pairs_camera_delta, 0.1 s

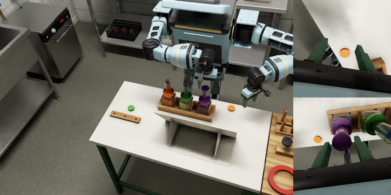R 323 -60 1579, 11 66 74, -96 -13 26, 53. L 581 28 1621, 11 66 74, -85 45 -28, 62. Base. Camera 1410, -11 -66 -74

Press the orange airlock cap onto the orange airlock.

R: position x=-1 y=-6 z=-8 | L: position x=+0 y=+0 z=+0
